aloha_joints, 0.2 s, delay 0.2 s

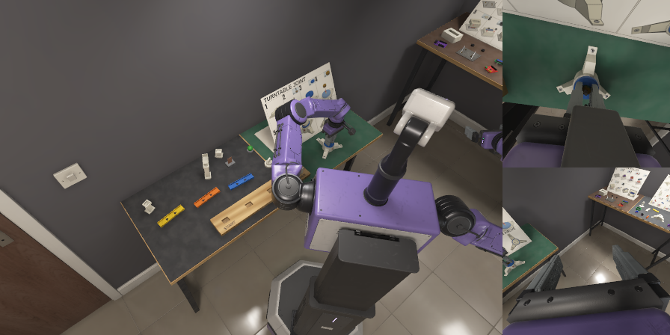R joints 151 115 76 144 45 102 -13, 401 -393 404, 87 -5 -50, 5 -98 19, 94. L joints 104 9 47 68 102 71 -107, 582 71 49, 0 0 -100, 73 -68 0, 16. Torso joints 762. Base. Camera -487 266 1233, 58 10 -81, 17 -99 0
[1.820, 0.149, 0.828, 1.194, 1.784, 1.236, -1.867, 0.17, 2.640, 2.008, 1.330, 2.512, 0.789, 1.776, -0.226, 1.00, 0.762, 0.000, 0.000, 0.000]

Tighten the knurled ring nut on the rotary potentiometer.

[1.809, 0.156, 0.848, 1.191, 1.755, 1.251, -2.211, 0.07, 2.640, 2.008, 1.330, 2.512, 0.789, 1.776, -0.226, 1.00, 0.762, 0.000, 0.000, 0.000]
